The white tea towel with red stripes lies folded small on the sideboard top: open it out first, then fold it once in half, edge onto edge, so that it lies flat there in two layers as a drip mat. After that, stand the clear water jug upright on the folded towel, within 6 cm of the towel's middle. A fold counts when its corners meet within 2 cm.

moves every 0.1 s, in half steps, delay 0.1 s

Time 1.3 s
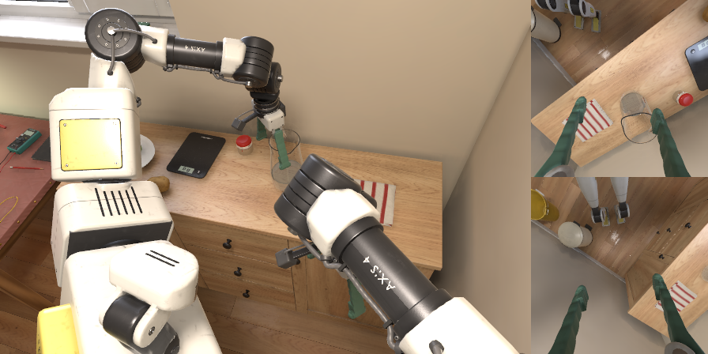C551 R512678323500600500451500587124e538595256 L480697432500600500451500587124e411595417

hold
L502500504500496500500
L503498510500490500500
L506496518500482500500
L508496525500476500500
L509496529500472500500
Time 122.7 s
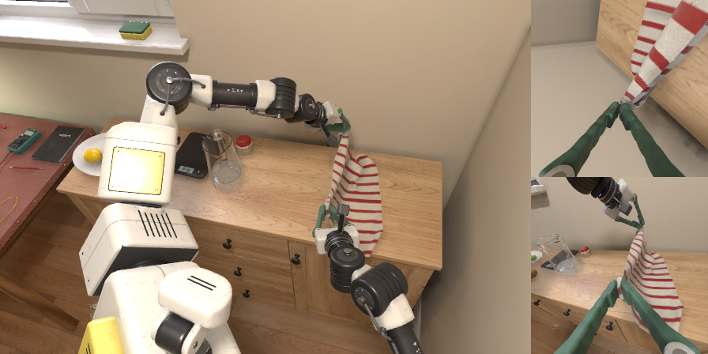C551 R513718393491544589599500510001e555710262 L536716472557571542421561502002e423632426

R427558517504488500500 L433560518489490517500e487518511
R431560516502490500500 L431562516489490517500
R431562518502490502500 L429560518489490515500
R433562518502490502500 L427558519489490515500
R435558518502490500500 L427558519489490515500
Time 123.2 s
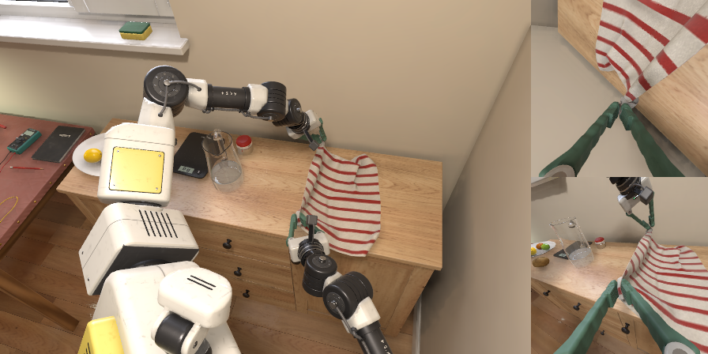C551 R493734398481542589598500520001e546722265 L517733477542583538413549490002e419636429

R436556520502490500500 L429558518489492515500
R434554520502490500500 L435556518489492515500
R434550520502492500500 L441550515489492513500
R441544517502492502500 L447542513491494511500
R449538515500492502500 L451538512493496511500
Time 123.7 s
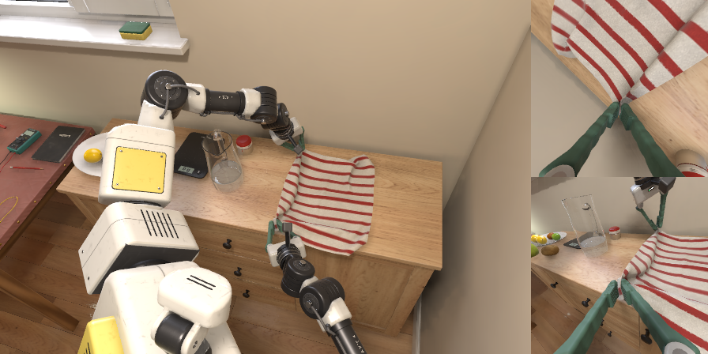C551 R474750404473541587596500529001e535729271 L498748482527591532409535478002e416641431

R457532512500494500500 L457530514495496509500
R461526512500494500500 L465522515497498506500e489518507
R476514506 L479512508e492512505
hold
L502498500500498500500
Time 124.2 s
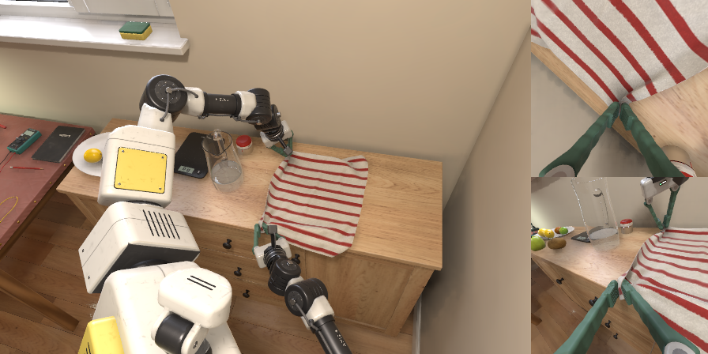C551 R463758407468540586594500534001e528732274 L488756485521594528407528475002e414645433

hold
hold
hold
hold
hold
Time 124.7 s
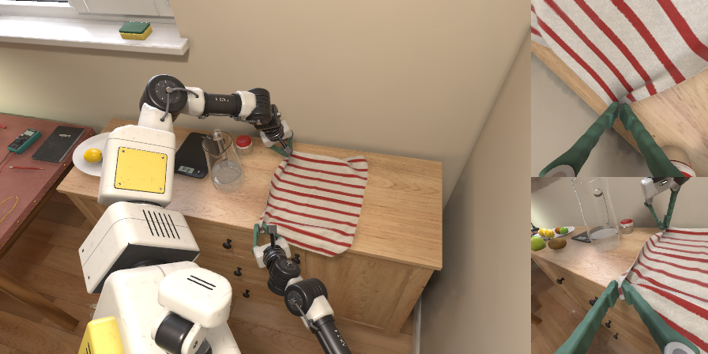C551 R463757407468540586594500535001e528732274 L488755485521594528408528474002e415645433

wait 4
L498504504
L497508510
L497510512
L497508508500500500537
hold
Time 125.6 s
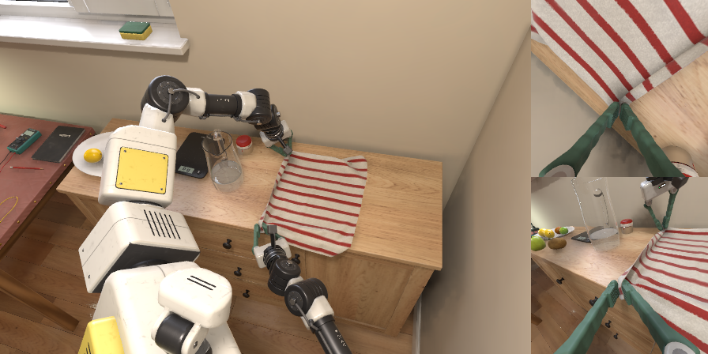C551 R463757407468540586594500534001e528732274 L487757487521594528408528474002e415646433

hold
hold
L500500502
hold
L500498500
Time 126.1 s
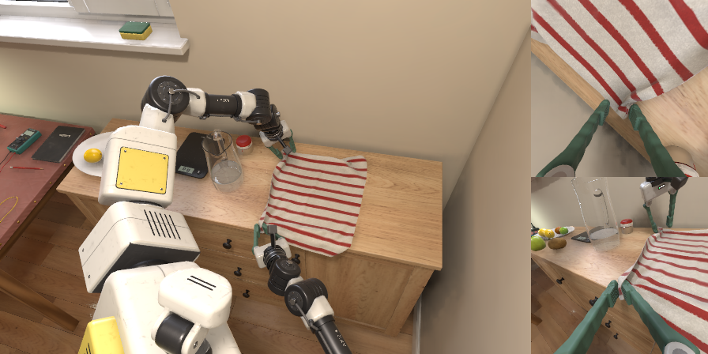C551 R463757407468540586594500535001e528732274 L487757487520594528408528474039e415646433

L500492496
L497484494
L497466490
L497448486
R500500500 L497438484
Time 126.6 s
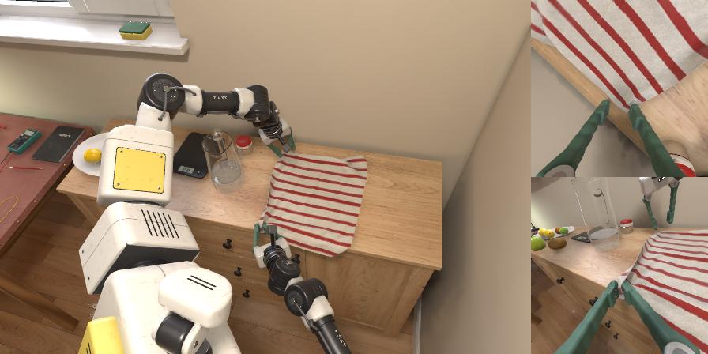C551 R463757407468540586594500535001e528732274 L487752486521594528408528474039e413644432

L501436484
L503448488
L501464492
L502482496
hold
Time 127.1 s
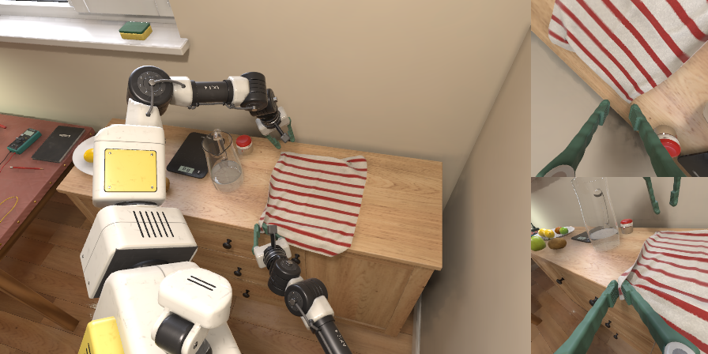C551 R463757407468540586594500535001e528732274 L487738482521594528408528474039e410636429

L500500500
hold
hold
hold
hold
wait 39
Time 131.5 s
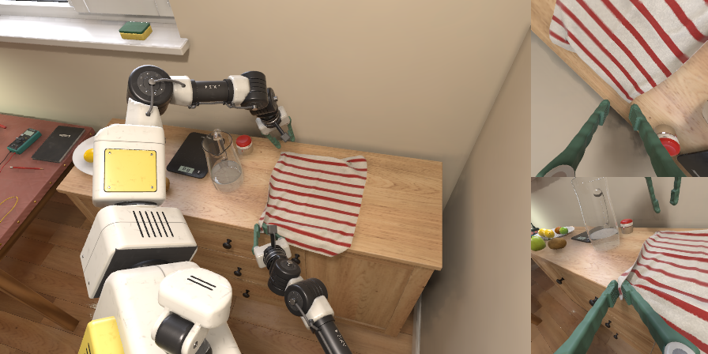C551 R463757407468540586594500535001e528732274 L487738482520594528408528474039e410635429

hold
hold
hold
hold
hold
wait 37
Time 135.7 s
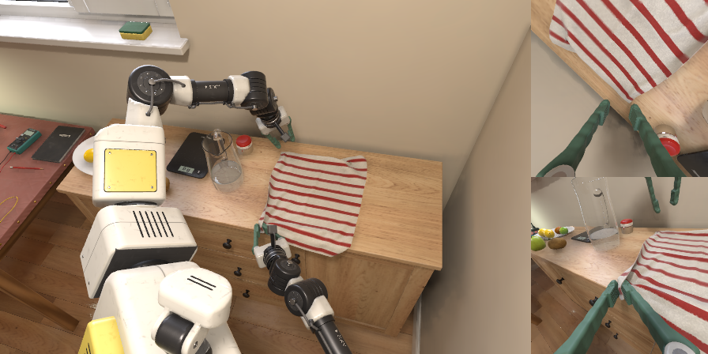C551 R463757407468540586594500535001e528732274 L487738482520594528408528474039e410635429

hold
hold
hold
hold
hold
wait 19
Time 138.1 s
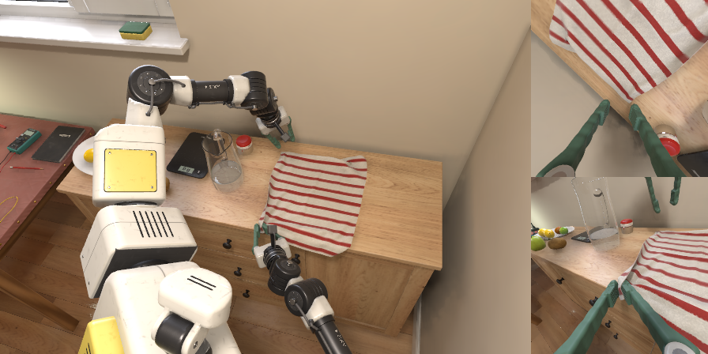C551 R463757407468540586594500535001e528732274 L487738482520594528408528474039e410635429

hold
hold
hold
hold
hold
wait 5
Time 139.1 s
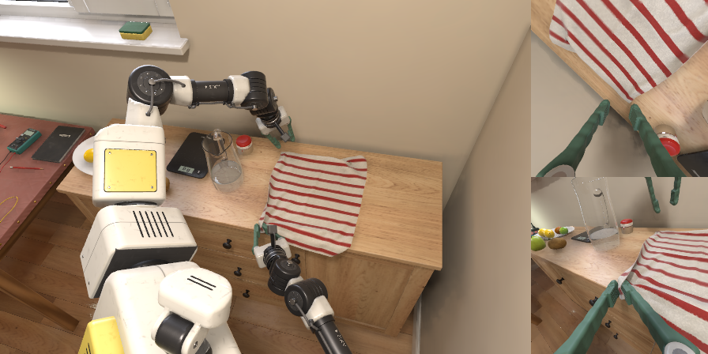C551 R463757407468540586594500535001e528732274 L487738482520594528408528474039e410635429

L509498485496494496500e498504502
L521496468491488493500e500504502
L535498447489480491500e508504501
L544500430485474489500
L547500421483470487500
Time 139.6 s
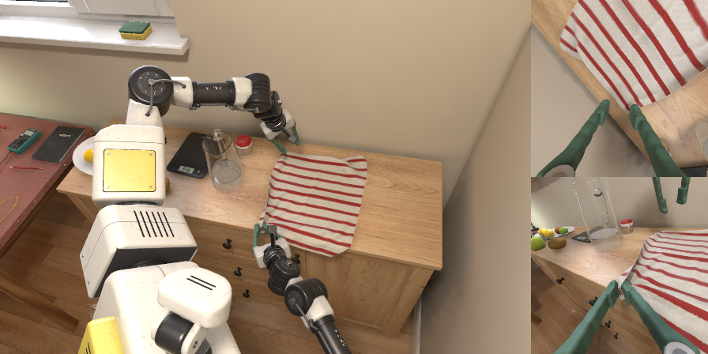C551 R463757407468540586594500535001e528732274 L493737473523594524413531461039e410636429

L547500419481470486500
L545498420481470486500
L545498422481470486500
L545500424481470488500
L545502422481472490500e520508502
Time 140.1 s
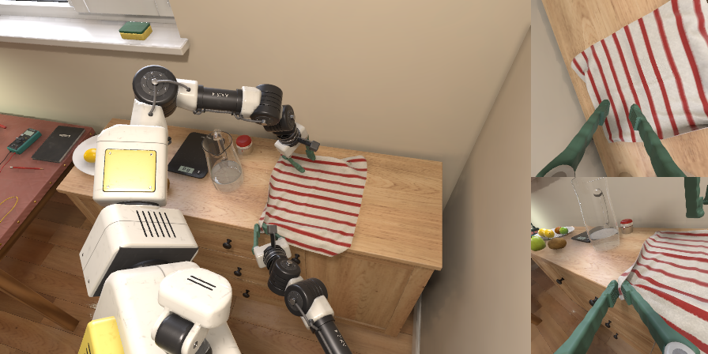C551 R463757407468540586594500534001e528732275 L505737452529594516433532433039e414636429

L543508418481472492500
L539516416481474494500
L538522414482476496500
L540528414480476498500
L542534414478478500500
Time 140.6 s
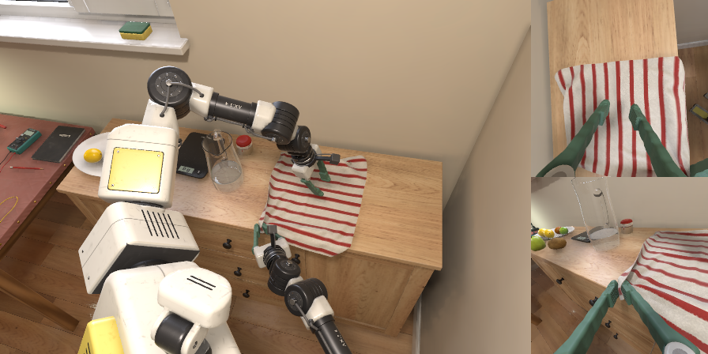C551 R463757407468540586594500534001e528732274 L517741428532595507455522414039e423637429

L544536412478480500500e556524495
L544534412480480500500e558526493
L543532416482480502500e557522489
L536526430484484501500
L526520449488490499500
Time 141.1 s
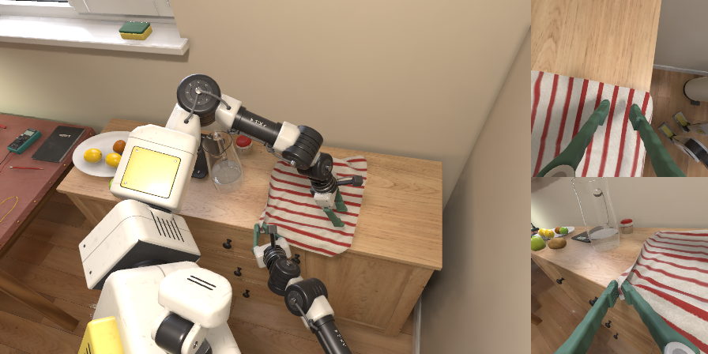C551 R463758407468540586594500535001e528732275 L529750405530595496473504404039e440642426

L514510473494496499500
hold
hold
hold
hold
hold
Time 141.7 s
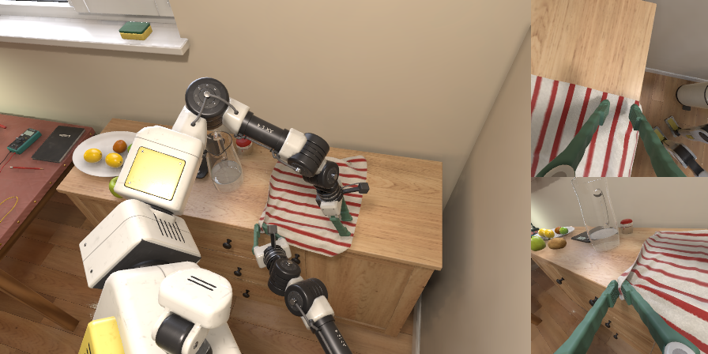C551 R463757407468540586594500534001e528732275 L531752400530595493476501403039e444644425

hold
L498500502
hold
hold
hold
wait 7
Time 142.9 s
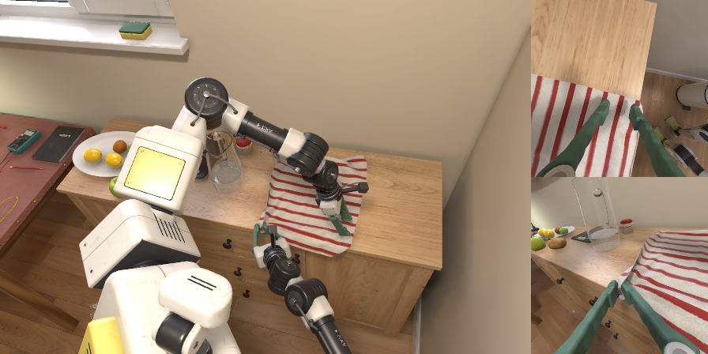C551 R463757407468540586594500535001e528732275 L531752400530595493476501403039e444644425

hold
hold
hold
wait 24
L506516497
L508530497e512528505
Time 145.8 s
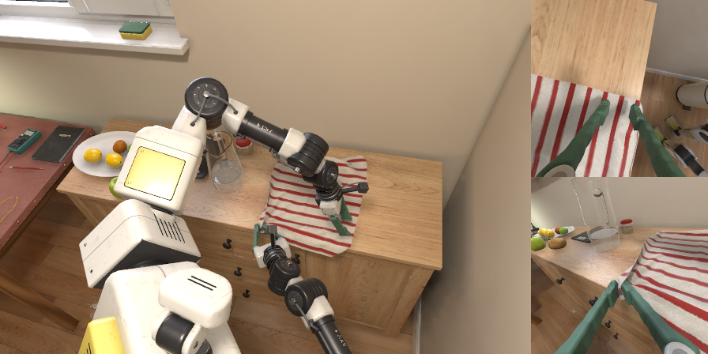C551 R463757407468540586594500534001e528732275 L531752400530595493476501403039e444644425

L508536497e509544511
L504536500
L500530500
L500520500
hold
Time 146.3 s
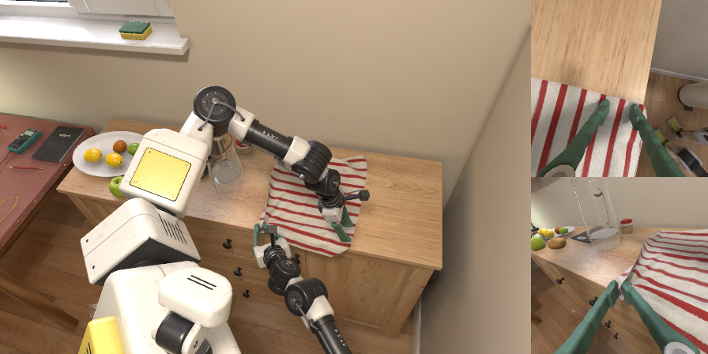C551 R463757407468540586594500535001e528732275 L533761400530595493476500403039e447652426

L500508502
R503500506 L505508510
R505500512 L508508519
R510500517 L511508531
R512500523 L514508539
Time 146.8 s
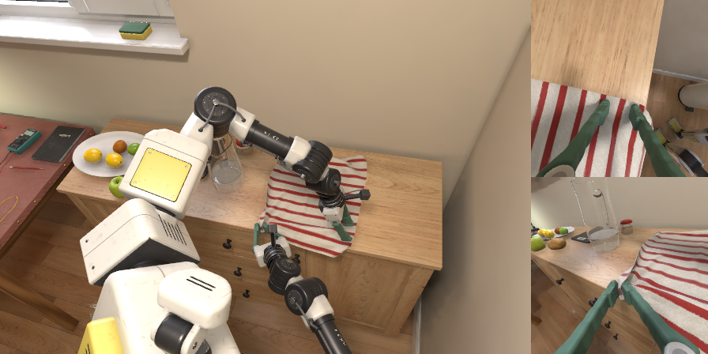C551 R464757408468540586594500535001e528732275 L534761401531595493476500403039e447652426

R512496525 L514508545
R512496525 L514508545
R512498523 L514506545
R510498523 L514506543
R510498523 L514506539
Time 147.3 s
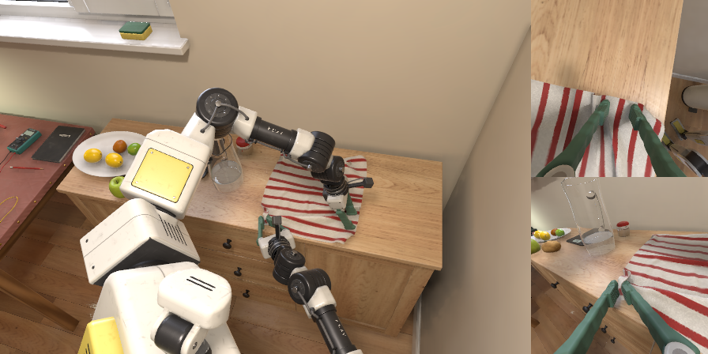C551 R467756414468540586594500535001e526729279 L538761412530595493476500403039e448653426

R510498521 L511502533
L503490516e496500502
R502500504 L495476494
L487470469
L482474453
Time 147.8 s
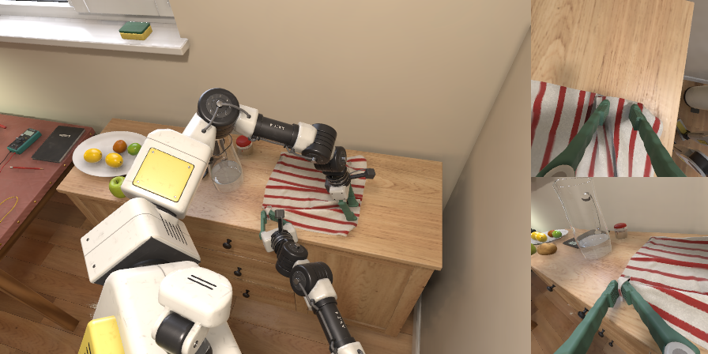C551 R469756418468540586594500535001e525726282 L539759418530595493476500403039e448652426

L484484453
L489490463
L494496478
L497498494
hold
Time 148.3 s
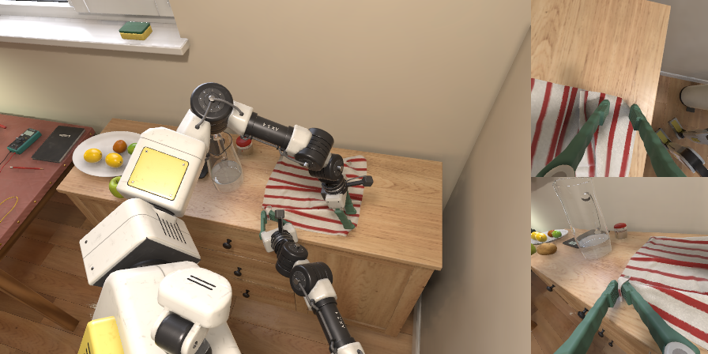C551 R469756418468540586594500535001e525726282 L536755407531595493476501403039e446649426

hold
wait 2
L502500500
L502500498
hold
hold
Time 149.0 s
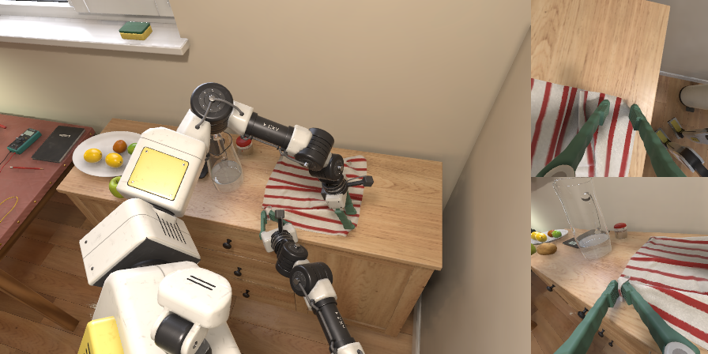C551 R469756418468540586594500535001e525726282 L536755407530595493476501403039e446649426

hold
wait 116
L486508499
L474516498
L472522499
L476526498
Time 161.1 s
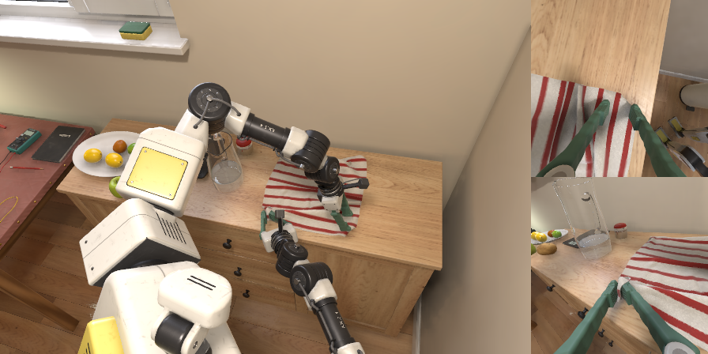C551 R469756418468540586594500535001e525726282 L532757407530595493476501403039e444649427

L484526499e491518509
L494524499e499522506
L498514500e502512502
hold
hold
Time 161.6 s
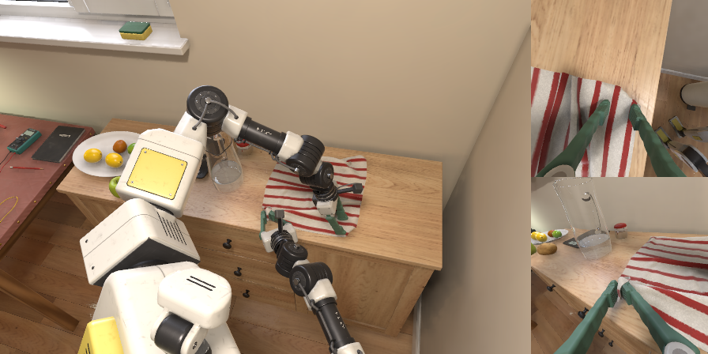C551 R469756418468540586594500535001e525727282 L530761406531595493476500403039e442653429

hold
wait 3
L498510500500498500490
L498510500500498500490
L498510500500500502490
L498508502502500502490
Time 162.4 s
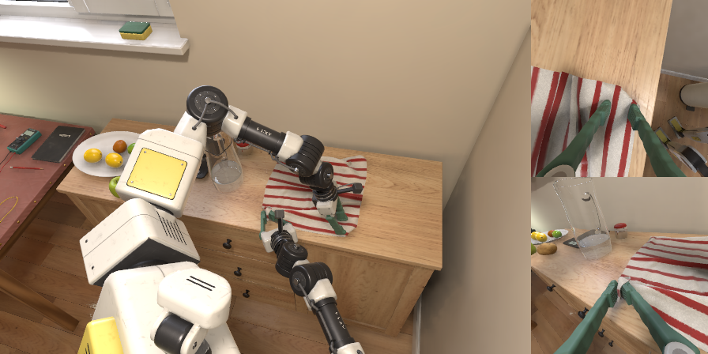C551 R469756418468540586594500535001e525727282 L529761406531595493477500403030e442653429

L498508502502500500490
L498508502500500500490
L500506504500500500490
L500506502500500500492
hold
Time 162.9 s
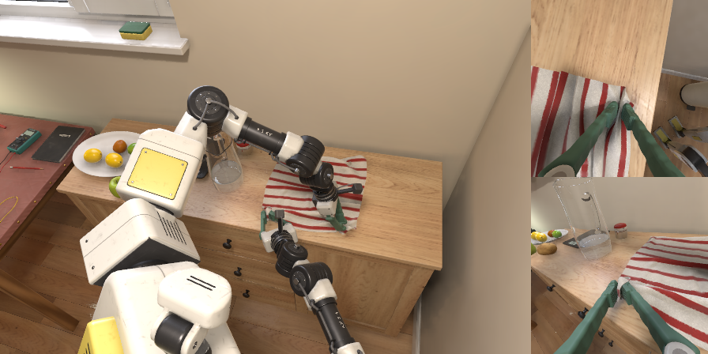C551 R469756418468540586594500535001e525727282 L529762406531595493476500403005e442653429

L498504502500500500495
hold
hold
hold
hold
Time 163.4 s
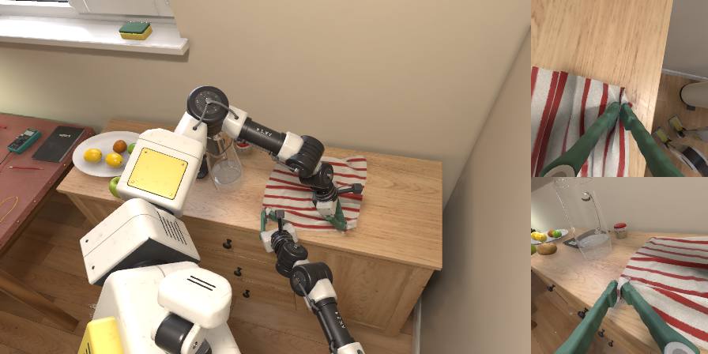C551 R469756418468540586594500535001e525727282 L529762406531595493476500403002e442653429

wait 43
R506484497501500494500 L504482504500496498500
R516466495503500488500 L509458507498490496500
R528446493504500482500 L513432509493486495500
R537434493506500477500 L515418511491482491500
R545432488504498476500e540456496 L522418520491476489500e465482507
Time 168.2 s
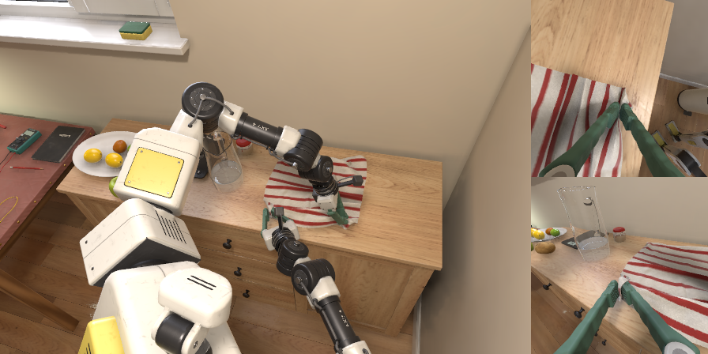C551 R472749417472541587594492534001e529722282 L531754408534594493483498401002e438649429

R549438484502496476500 L527428528489472487500
R551442481500496474500 L531436531487470487500
R553446481500498474500 L533440531485470485500
R551446483498496474500 L535444529485468485500
R551448485498496474500 L535446529485468485500
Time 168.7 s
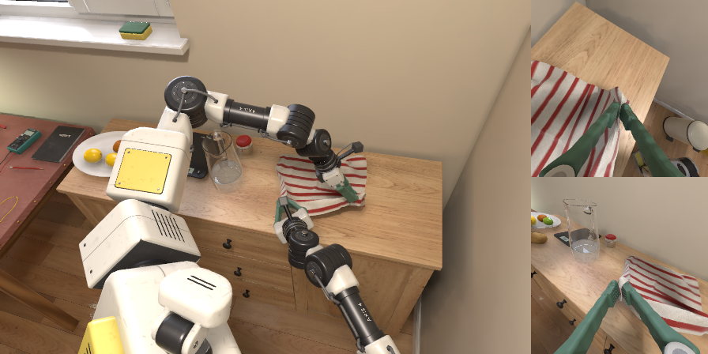C551 R485732413480545587588469536001e541709280 L538734415547588493508488401002e430646430

R551448485498496474500 L535444533487468485500
R553448485498496474500 L533444537487468485500
R555446485498496474500 L535442537487468485500e492502503
R555446487497496472500 L535442535487468485500e496504502
R555448487498496474500 L535444533487470485500
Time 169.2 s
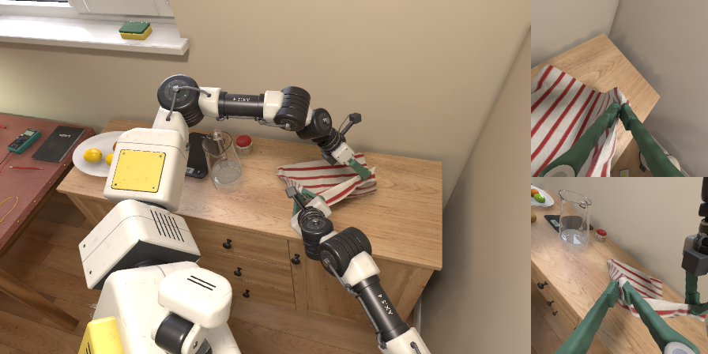C551 R500717408489550586576448540001e548691278 L548718424560580498535471411002e427645431

R553446487498498476500 L535444533486470483500
R557444485496498474500 L537442533484470483500
R563440482494498474500 L537442533484472483500
R566438480492498477500 L539440527484474483500
R569438482490498479500 L538438523484474481500
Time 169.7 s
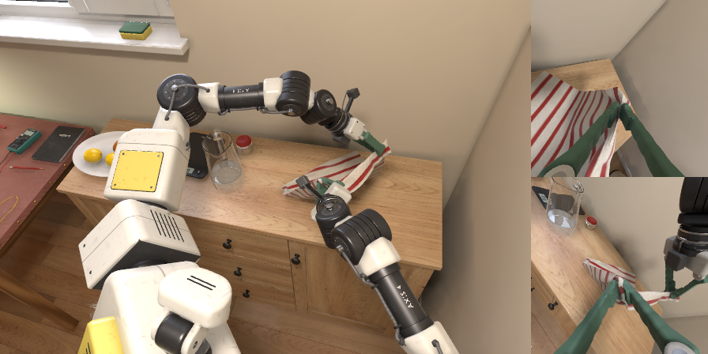C551 R516702404499554584560433544001e553673275 L558702434571570505552453429002e428644430

R572438479490498479500 L536436523484474481500e508504499
R576436477488498479500 L536436523482476482500e510500497
R578436475486498479500 L538436523482478480500e512500497
R580438475486500479500 L540432518484478477500
R578436477486500481500 L538434519482478480500
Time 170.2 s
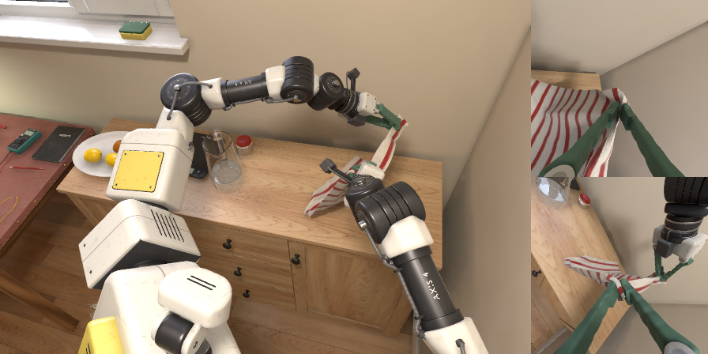C551 R537684398509561578544427552001e553654270 L568684440580559512556433451002e431644429

R578434477486500481500 L540432520482478480500
R578430479486500479500 L540430522482478480500
R579428483488500479500 L540430524484478479500
R577428481488500479500 L538436525484478479500
R572432477488500481500e449434509 L536442523484478479500
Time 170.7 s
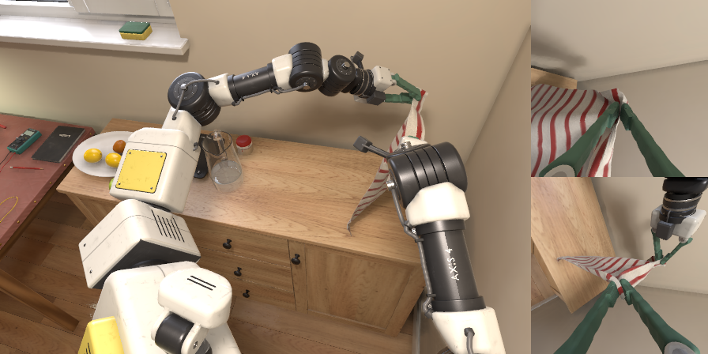C551 R559665392520568571530427562001e546635269 L579665446587546520550417475002e438641426

R559446485491500485500e449442509 L530454517486484483500
R539464492493500489500e457462512 L521466510491488489500
R522482496e477482508 L511482507
R508496499500502496500 L504496502500498498500
hold
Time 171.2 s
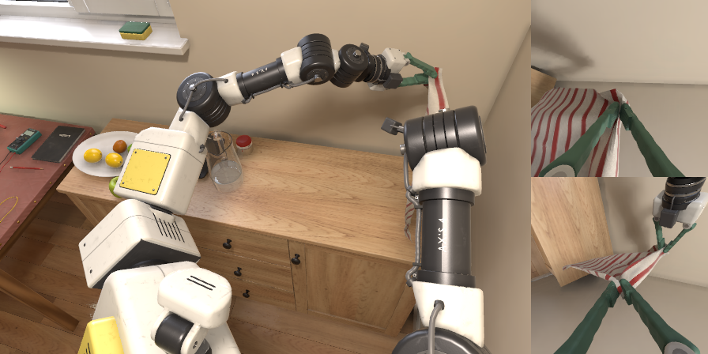C551 R572653388528571565521429568001e535623272 L586654450589537528541409491002e444640423

R498502500500500500500
hold
R500500500
hold
hold
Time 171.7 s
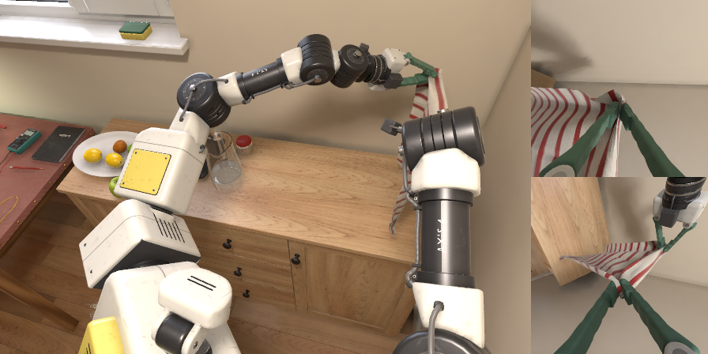C551 R572653388529570565521429568001e535623271 L586654450589537528541409490002e444640423

hold
hold
hold
hold
hold
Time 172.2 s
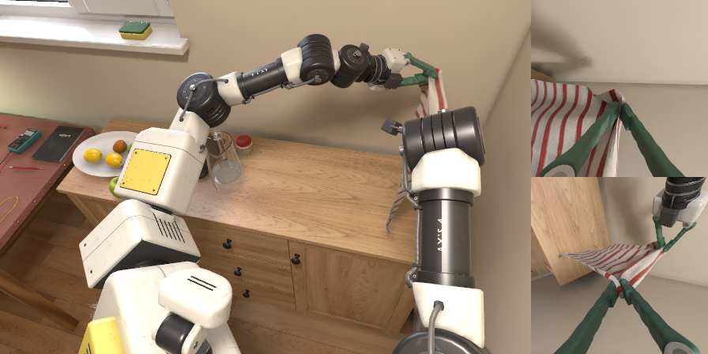C551 R572653388528570565521429568001e535623271 L586654450589537528541409490002e444640423

hold
hold
hold
hold
hold
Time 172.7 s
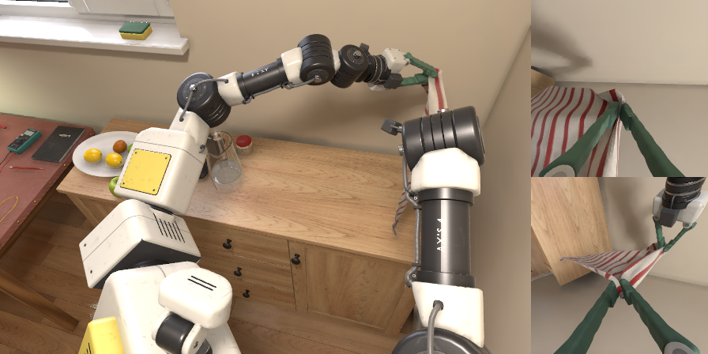C551 R572653388529570565521429568001e535623271 L586654450589537528541409490002e444640423

hold
hold
hold
hold
hold
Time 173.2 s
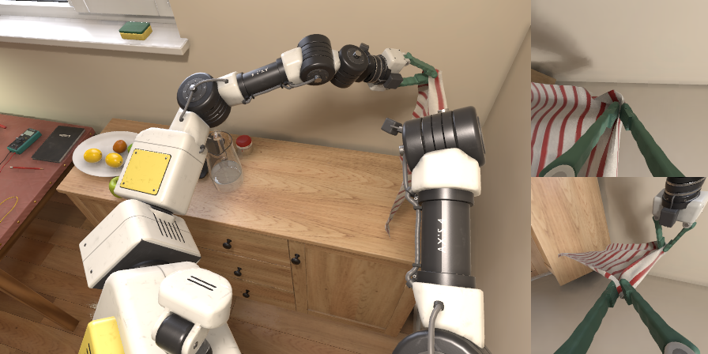C551 R572653388529570565521429568001e535623271 L586654450589537528541409490002e444640423

hold
hold
hold
hold
hold
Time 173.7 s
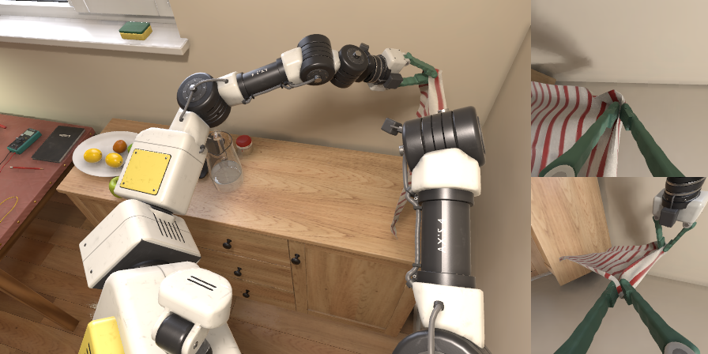C551 R572653388529570565521429568001e535623271 L586654450589537528541409490002e444640423

hold
hold
hold
hold
hold
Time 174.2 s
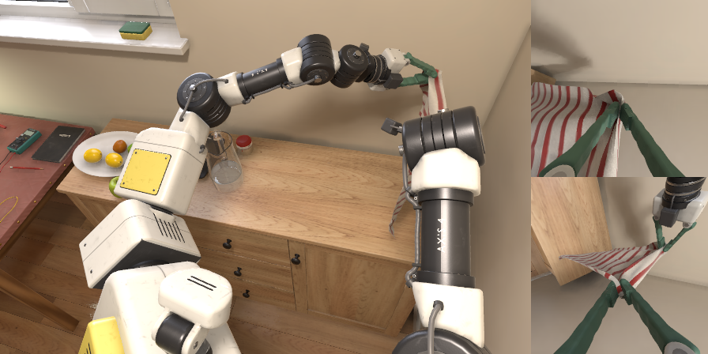C551 R572653388529570565521429568001e535623271 L586654450589537528541409490002e444640423

hold
hold
hold
hold
hold
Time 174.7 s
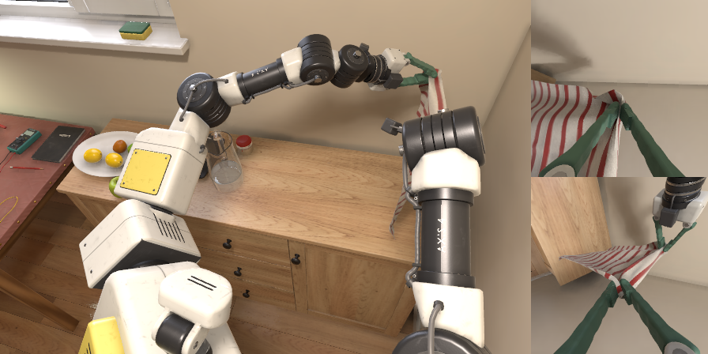C551 R572653389529570565521429568001e535623271 L586654450589537528541409490002e444640423

hold
hold
hold
hold
hold
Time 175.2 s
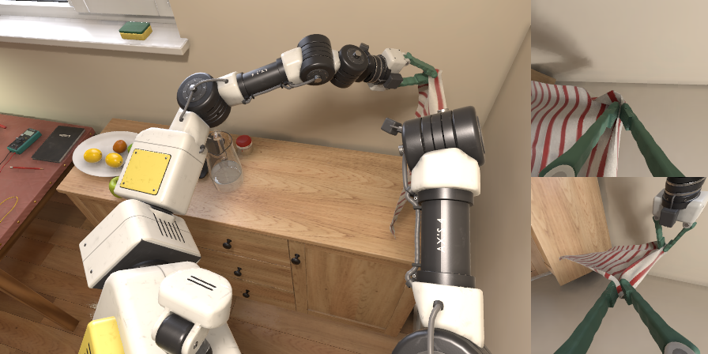C551 R572653388529570565521429568001e535623271 L586654450589537528541409490002e444640423

hold
hold
hold
hold
hold
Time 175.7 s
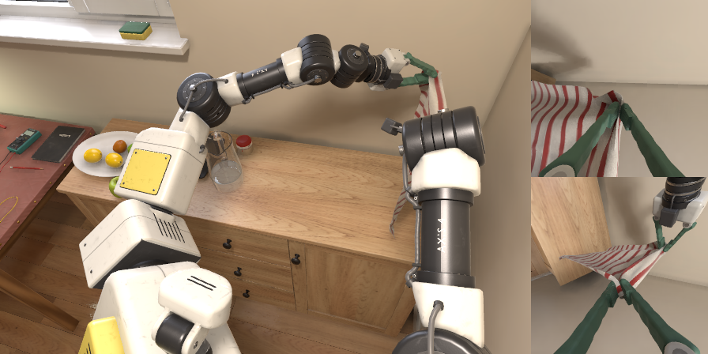C551 R572653388529570565521429568001e535623271 L586654450589537528541409490002e444640423

hold
hold
hold
hold
hold
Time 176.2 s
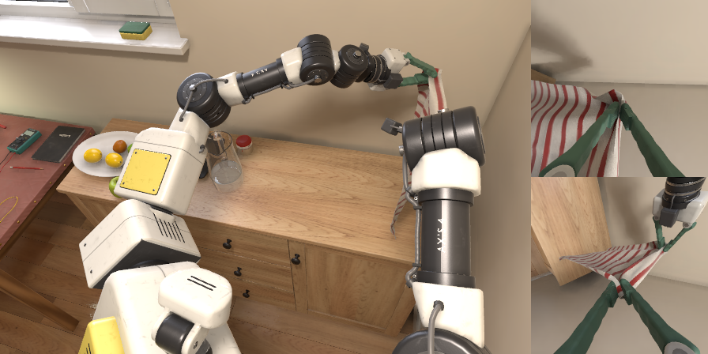C551 R572653388528570565521429568001e535623271 L586654450589537528541409490002e444640423

hold
hold
hold
hold
hold
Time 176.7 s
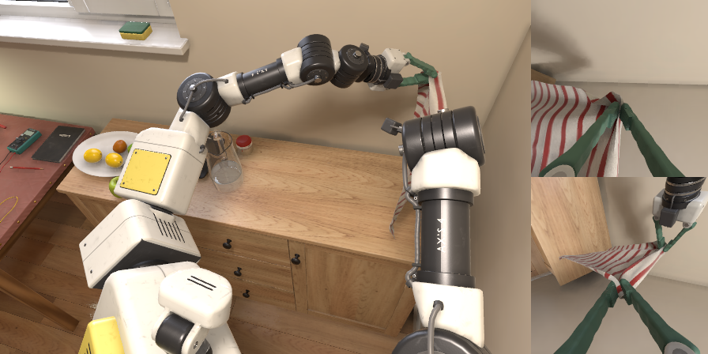C551 R572653389529570565521429568001e535623271 L586654450589537528541409490002e444640423

R500500500
hold
hold
hold
hold
